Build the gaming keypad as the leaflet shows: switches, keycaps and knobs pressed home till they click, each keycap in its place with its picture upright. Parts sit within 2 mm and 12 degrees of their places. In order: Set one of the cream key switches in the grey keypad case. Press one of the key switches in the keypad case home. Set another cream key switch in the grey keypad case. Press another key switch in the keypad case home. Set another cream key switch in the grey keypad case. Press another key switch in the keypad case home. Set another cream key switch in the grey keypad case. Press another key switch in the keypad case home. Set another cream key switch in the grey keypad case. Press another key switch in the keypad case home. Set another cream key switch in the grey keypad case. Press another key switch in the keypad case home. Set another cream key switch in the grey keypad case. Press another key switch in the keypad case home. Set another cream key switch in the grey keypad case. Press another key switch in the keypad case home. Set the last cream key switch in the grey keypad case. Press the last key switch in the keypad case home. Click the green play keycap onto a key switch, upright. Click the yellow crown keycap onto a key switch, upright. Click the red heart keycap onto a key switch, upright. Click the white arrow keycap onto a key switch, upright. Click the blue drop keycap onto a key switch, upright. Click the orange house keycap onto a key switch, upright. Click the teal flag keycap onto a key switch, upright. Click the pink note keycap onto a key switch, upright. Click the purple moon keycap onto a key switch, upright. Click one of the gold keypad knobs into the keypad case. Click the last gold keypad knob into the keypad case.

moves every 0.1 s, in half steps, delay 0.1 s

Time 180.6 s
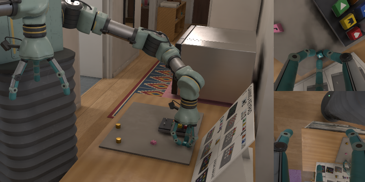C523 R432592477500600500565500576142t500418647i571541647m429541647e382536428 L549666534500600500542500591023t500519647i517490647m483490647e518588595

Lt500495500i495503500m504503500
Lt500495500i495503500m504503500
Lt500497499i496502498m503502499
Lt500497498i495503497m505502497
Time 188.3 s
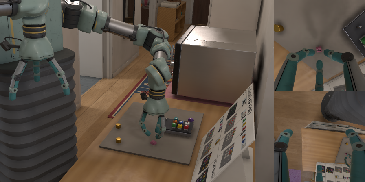C523 R432592477500600500565500576142t500418647i571541647m429541647e382536428 L519659534500600501550499587028t500522646i519489646m481489646e518587603

hold
hold
hold
hold
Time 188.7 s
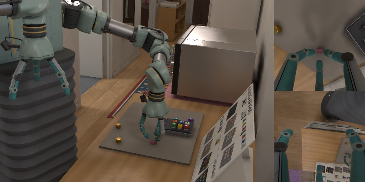C523 R432592477500600500565500576142t500418647i571541647m429541647e382536428 L519661534500600500551500586028t500522646i519489646m481489646e518588604

L499498502
hold
L499498502
hold
L498498500
hold
L498498500
L498500500
L496506501500502500500
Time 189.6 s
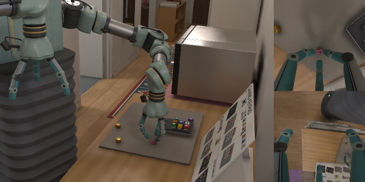C523 R432592477500600500565500576142t500418647i571541647m429541647e382536428 L519661534500600500550500586028t500522646i519489646m481489646e518588604

L496514501500504500500
L496520501
L496520499t500501500
L498514499t500498500i496502499m504502499
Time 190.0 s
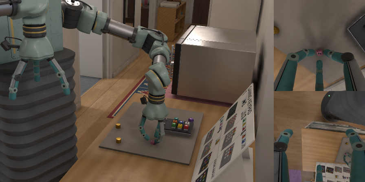C523 R432592477500600500565500576142t500418647i571541647m429541647e382536428 L519664534499600500552500585028t500522646i519489646m481489646e517590603

L498510500i499501500m501501500
Li497502499m503502499
Lt500501501i501499501m499499501
Lt500498499i497502499m503502499
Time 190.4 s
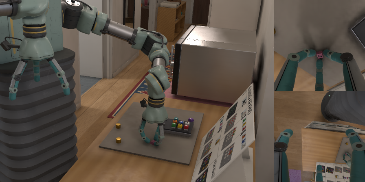C523 R432592477500600500565500576142t500418647i571541647m429541647e382536428 L519666534499600500552500585024t500521646i517490646m483490646e517591603

Lt500498501i499501501m501501501
Lt500496500i497502500m503502500
L498498500t500496501i497501501m503501501
Lt500495500i496502500m504502500
Lt500495500i496502500m504502500
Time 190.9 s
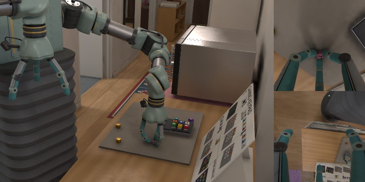C523 R432592477500600500565500576142t500418647i571541647m429541647e382536428 L519666534500600500552500585017t500516647i514492647m486492647e517591603

Lt500498499i497501499m502501499
Lt500497498i495503497m504502497
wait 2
Li496502498
hold
